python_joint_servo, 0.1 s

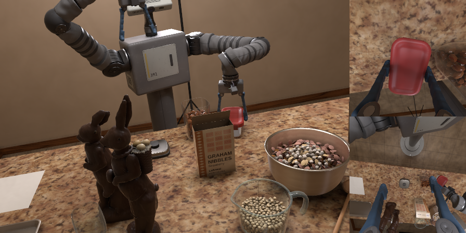R joints 144 38 -87 102 -97 148 -163, 304 -154 435, 0 0 -100, 0 100 0, 124. L joints 88 32 -83 95 -130 118 -12, 543 123 61, -1 -1 -100, -58 -81 1, 98. Camera 1528 -510 645, -84 32 -43, 41 90 -13
right.servo_j([2.519, 0.656, -1.512, 1.777, -1.690, 2.581, -2.843])
right.gripper.move(0.124)
left.servo_j([1.539, 0.552, -1.443, 1.661, -2.275, 2.068, -0.216])
left.gripper.move(0.098)

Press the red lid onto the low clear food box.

left.servo_j([1.559, 0.550, -1.442, 1.657, -2.267, 2.082, -0.224])
left.gripper.move(0.088)
